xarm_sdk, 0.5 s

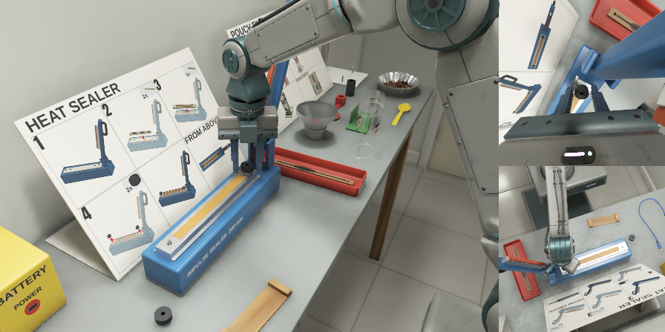R 560 -135 94, 0 0 -100, -82 -57 0, 35. Camera 204 443 544, 43 -71 -55, -85 -52 0
arm.set_servo_cartesian([560.2, -135.1, 94.0, -179.9, -0.2, -55.4])
arm.set_gripper_position(270)

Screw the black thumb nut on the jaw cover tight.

arm.set_servo_cartesian([560.0, -134.4, 93.5, -179.8, -0.2, -71.6])
arm.set_gripper_position(91)
